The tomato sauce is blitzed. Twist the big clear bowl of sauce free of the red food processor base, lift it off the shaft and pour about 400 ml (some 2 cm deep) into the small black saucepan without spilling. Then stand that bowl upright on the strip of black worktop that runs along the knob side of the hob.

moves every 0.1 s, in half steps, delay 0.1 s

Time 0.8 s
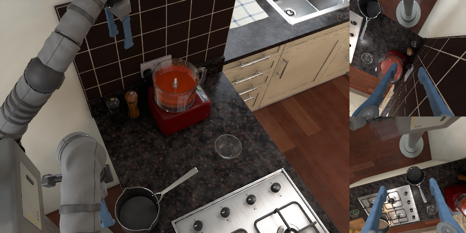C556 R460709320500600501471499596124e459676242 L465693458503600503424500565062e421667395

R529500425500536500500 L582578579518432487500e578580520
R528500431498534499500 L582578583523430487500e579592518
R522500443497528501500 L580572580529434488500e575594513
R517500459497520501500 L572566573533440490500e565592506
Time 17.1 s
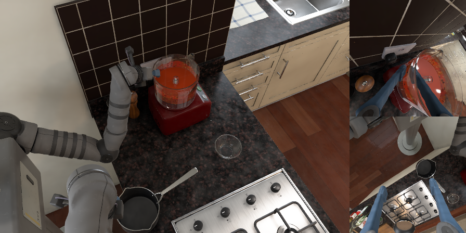C556 R466709305500600500497500600124e454679230 L489749470540567563591462483011e442779396

hold
L497494496499500490500
hold
L498490499
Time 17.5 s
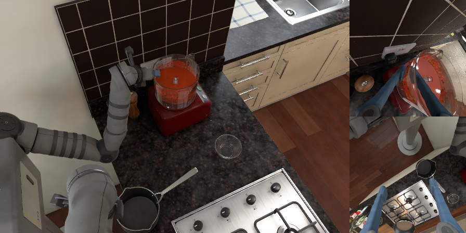C556 R466709305500600500497500600124e454679230 L489749470540566563591461483011e442780396

L498484499
L499470497
L497458496
L499440497499500488500
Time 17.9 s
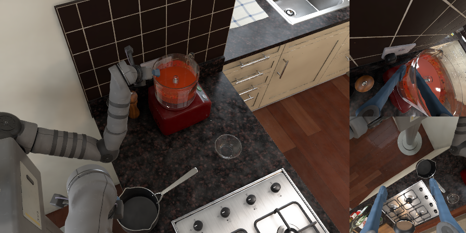C556 R466709305500600500497500600124e454679230 L489747470540567563591462484011e443777396

L499426497
L499414497
L500408496
L499412497
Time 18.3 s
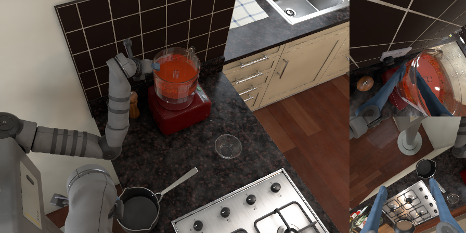C556 R466709305500600500497500600124e454679230 L489736470540566563591461484011e448765394

L499422497
L497438496
L497456496
L499472497
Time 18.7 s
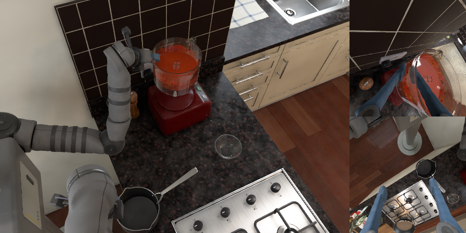C556 R466709305500600500497500600124e454679230 L489725470540566563590461484011e451756394

hold
L499490497
hold
hold
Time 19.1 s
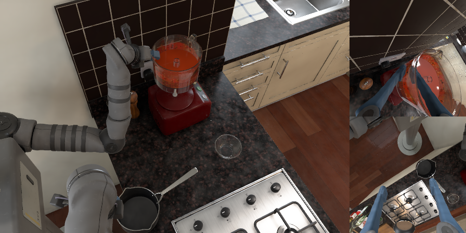C556 R466709305500600500497500600124e454679230 L489723470540566563590460484011e451755394

hold
hold
L499490497
hold
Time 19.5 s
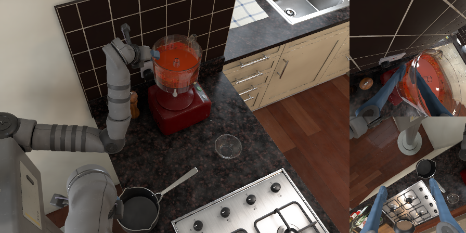C556 R466709305500600500497500600124e454679230 L489723470541566563590460483011e451755394

hold
hold
L505490496500502491500
L515488494500506491500
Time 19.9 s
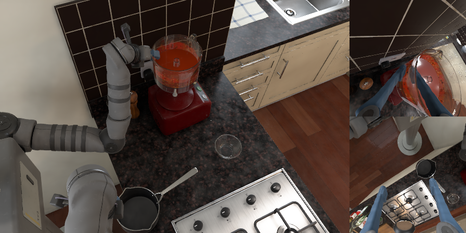C556 R466709305500600500497500600124e454679230 L489722470541566563590460484011e451754394

L531486489499512493500
L544484485499516493500
L564482478499524493500
L577482471499530493500
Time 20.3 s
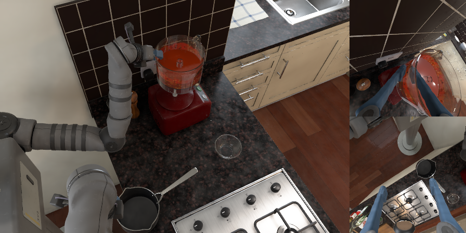C556 R466709305500600500497500600124e454679230 L494721469544566561589461477011e451753396

L591486463499538493500
L596488454499542493500
L593496446499546493500
L588502439498548495500
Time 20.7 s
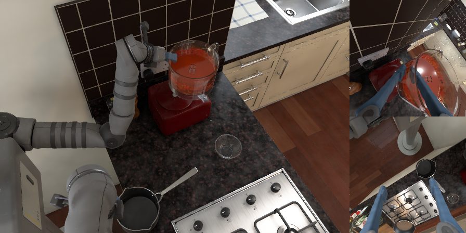C556 R466709305500600500497500600124e454679230 L510720463556566550582462458011e451751398

L578510431498548495500
L570516426497546496500e499500506
L558522422498546495500e497512514
L548528419499546497500e497518510
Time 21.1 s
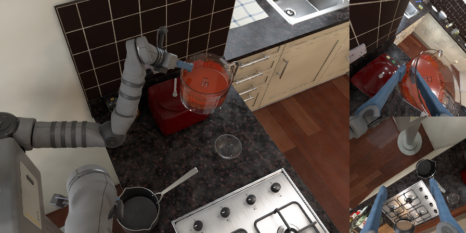C556 R466709305500600500497500600124e454679230 L524723452566567533568464437011e451751399

L537532415500546496500e495524504
L527534412502546496500e493528510
L516536411502546496500e493532510
L507536415501546498500e493528505
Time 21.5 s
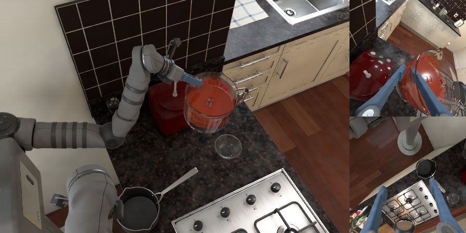C556 R466709305500600500497500600124e454679230 L531729438572568516549468419011e450758400

L501534414503546499500e493526496
L496532416503546499500e493524496
L490530417505544498500e493524501
L484528421505544498500e491524509
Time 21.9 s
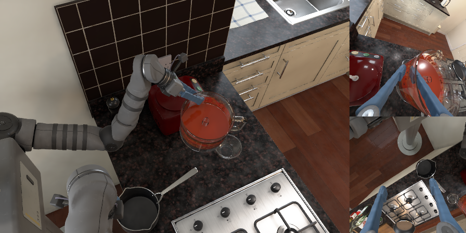C556 R466709305500600500497500600124e454679230 L531736423572569501526474407012e448764400

L481522422505544498500e489522528
L477520424505544498500e489518537
L476516428505542498500e490512535
L474514431508542498500e493508526
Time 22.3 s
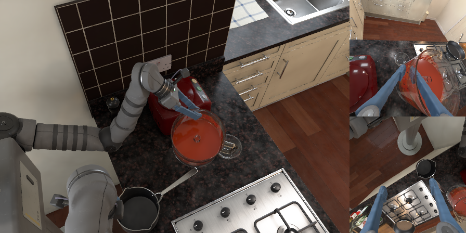C556 R466709305500600500497500600124e454679230 L529741410570570488500482402012e445769404

L473508433508542498500e496502520
L474504436508544498500e498496517
L474500436509542496500e500492516
L474496438509542496500e501490514
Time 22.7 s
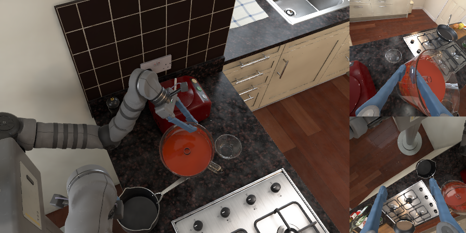C556 R466709305500600500497500600124e454679230 L525744399566572477475492403012e444771408

L474494438510542494500e503488511
L475490441510542494500e504486509
L476490444511540492500e506484506
L476488444511540492500e506484501
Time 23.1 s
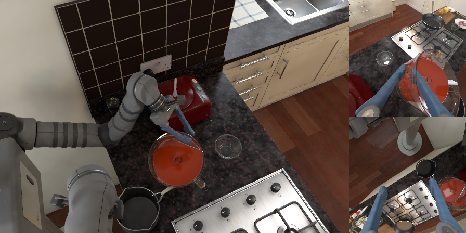C556 R466709305500600500497500600124e454679230 L521744388562572469451504413012e444771409

L476488444510540490500e505484498
L476488444510540490500e506484497
L478488449507536490500e507486495
L481492456507532490500e507486492
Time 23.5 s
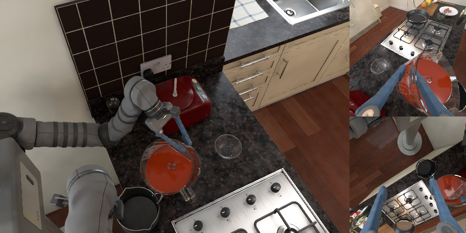C556 R466709305500600500497500600124e454679230 L517743379559572462433517428012e444771409

L485492465506526494500e507488492
L487494470503522495500e506488494
L489494478501516498500e506486497
L492494486498510504500e505486498
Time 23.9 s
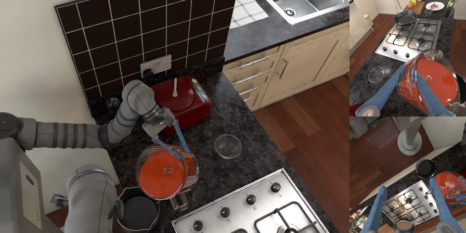C556 R466709305500600500497500600124e454679230 L515742372556571458424525441011e444772407

L494494494496504507500e506486501
L496494498494502511500e505486503
hold
L498494499493500508500
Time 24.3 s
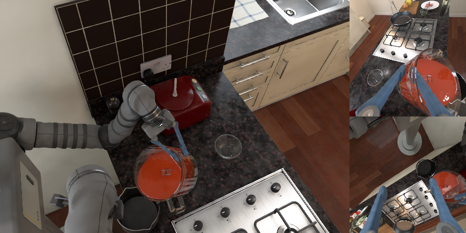C556 R466709305500600500497500600124e454679230 L515742371554572456421524443011e444771407

hold
L497494501495500509500
hold
hold
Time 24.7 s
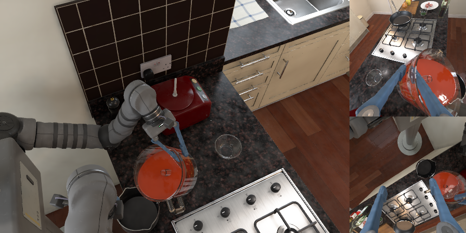C556 R466709305500600500497500600124e454679230 L515742371553573456421522443011e445770407

hold
hold
hold
L496496500
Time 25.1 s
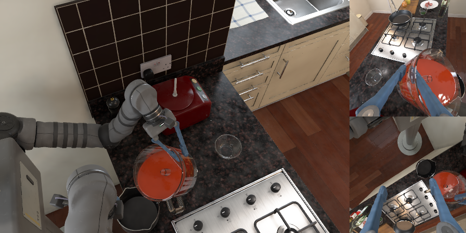C556 R466709305500600500497500600124e454679230 L515742371552573456421522443011e445770407

hold
hold
hold
hold
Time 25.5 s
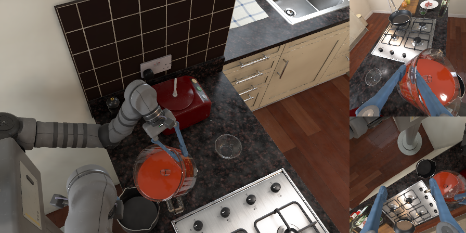C556 R466709305500600500497500600124e454679230 L515743371552573456421522443011e445770407

hold
hold
hold
hold
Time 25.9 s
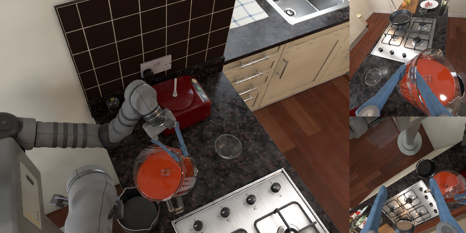C556 R466709305500600500497500600124e454679230 L515743371552573456421522443011e445770407

hold
L496492498499500502500
L493488496501500498500
L491486495503500495500
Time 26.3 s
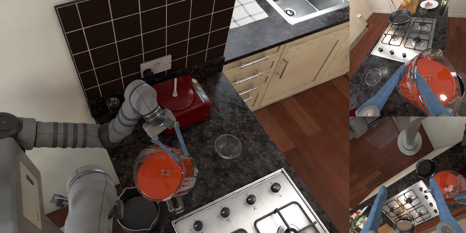C556 R466709305500600500497500600124e454679230 L515742371553573456421523443011e444770407

L489484494503500495500
L491484495503502495500
L490482493505502496500
L490482493506502494500
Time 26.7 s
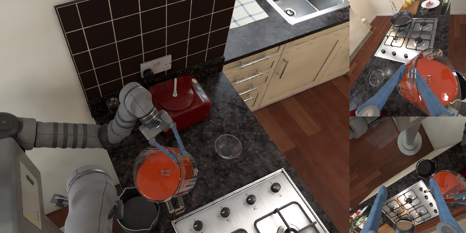C556 R466709305500600500497500600124e454679230 L513741370557571459422530445010e444771407

L490484493506500494500
L490486493506500494500
L490486493506500494500
L489486494506502494500
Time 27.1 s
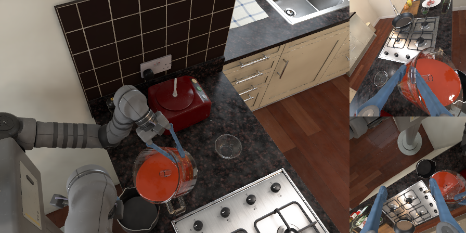C556 R466709305500600500497500600124e454679230 L512739368561570463424538447009e444771407

L491486495506502494500
L493486496506502494500
L493486496506500494500
L491486495506500494500
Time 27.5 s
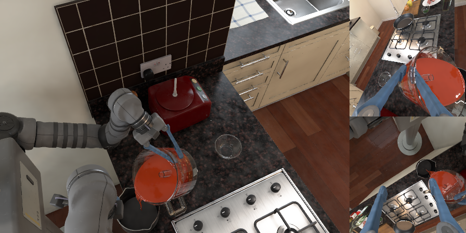C556 R466709305500600500497500600124e454679230 L511738367565568467427546450008e444771407

L489486494506502494500
L491486495507502495500
L491488495507502495500
L493488496507500495500
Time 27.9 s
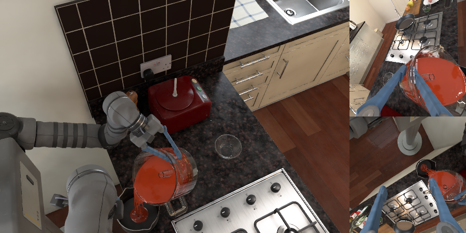C556 R466709305500600500497500600124e454679230 L510736367569566470429553453007e444771408

L490488497507502495500
L493488496507502495500
L491490495508502493500
L493490496507502492500
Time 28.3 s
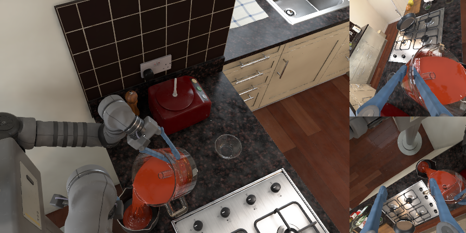C556 R466709305500600500497500600124e454679230 L509735366572565474432559457006e444770409

L491492495508502493500
L492492498507502495500
L492492498507502495500
hold
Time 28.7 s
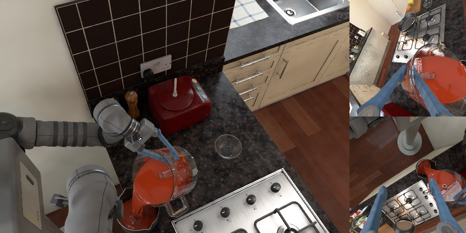C556 R466709305500600500497500600124e454679230 L508735365575562477435565462005e444771410

L496494498501500498500
hold
hold
hold
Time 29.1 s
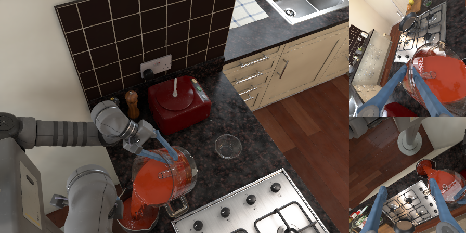C556 R466709305500600500497500600124e454679230 L508734365577561479436568463004e444771410

L497496501
hold
hold
hold
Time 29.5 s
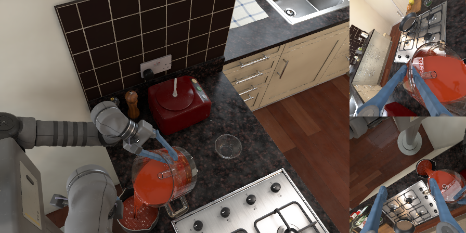C556 R466709305500600500497500600124e454679230 L508734365576561479436568463004e444771410

hold
hold
hold
hold
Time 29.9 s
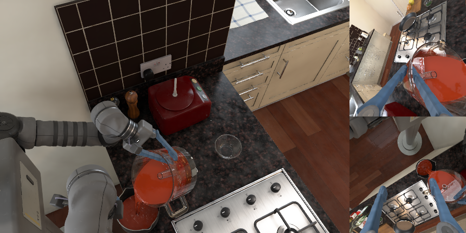C556 R466709305500600500497500600124e454679230 L508734365576561479436568463004e444771410

hold
hold
hold
hold
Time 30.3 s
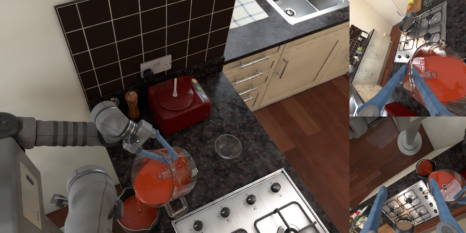C556 R466709305500600500497500600124e454679230 L508734365576561479436568463004e444771410

hold
hold
hold
hold
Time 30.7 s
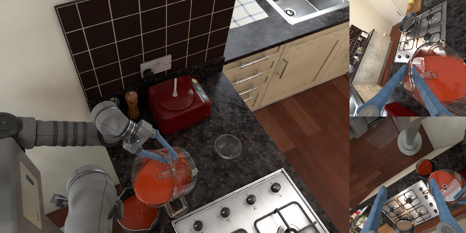C556 R466709305500600500497500600124e454679230 L508734365576561479436568463004e444771410

hold
hold
hold
hold
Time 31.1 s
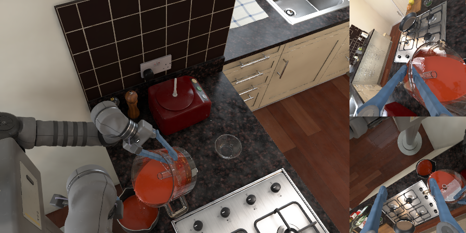C556 R466709305500600500497500600124e454679230 L508734365576561479436568463004e444771410

hold
hold
hold
hold
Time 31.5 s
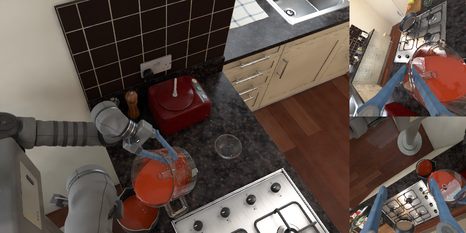C556 R466709305500600500497500600124e454679230 L508734365576561479436568463004e444771410

hold
hold
hold
hold
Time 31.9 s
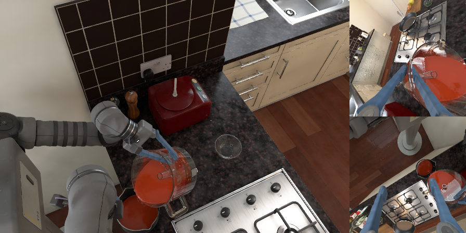C556 R466709305500600500497500600124e454679230 L508734365576561479436568463004e444771410

hold
hold
hold
hold
